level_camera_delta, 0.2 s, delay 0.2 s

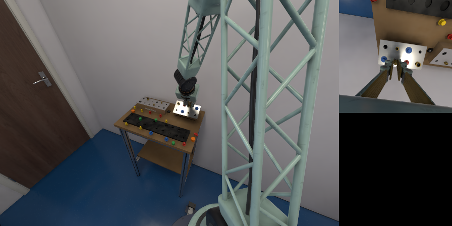R 150 515 729, 23 82 52, -92 0 40, 12. Base. Head -21 39. Camera 1523, 0 63 78, 100 0 0

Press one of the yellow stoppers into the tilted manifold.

R502502500500501499498 E500500
